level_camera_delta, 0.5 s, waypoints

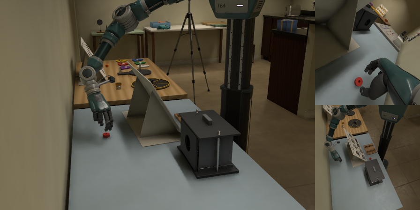R -233 519 1219, -1 100 -1, 56 -1 -83, 45, tips 15 17 124, 24 77 126, 7 78 126, -10 40 66, -22 39 60. Base. Camera 575, -1 33 94, 100 2 0

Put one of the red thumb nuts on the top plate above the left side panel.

R505539505500500500501t500500500i500500500m500500500r500500499l500501500 B500500500
